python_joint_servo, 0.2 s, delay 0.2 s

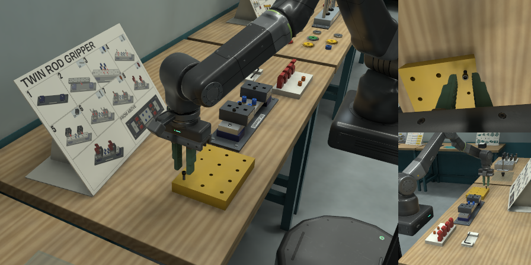R joints -62 58 57 0 65 -25, 415 542 67, 0 0 -100, 100 -5 0, 22. Torso joints 501. Base. Camera 53 1173 616, 39 -75 -53, -88 -47 1
arm.servo_j([-1.090, 1.012, 1.000, 0.002, 1.130, -0.428])
arm.gripper.move(0.022)
torso.move(0.501)
base.move(0.000, 0.000, 0.000)

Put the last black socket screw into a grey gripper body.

arm.servo_j([-1.091, 1.029, 1.007, -0.002, 1.101, -0.435])
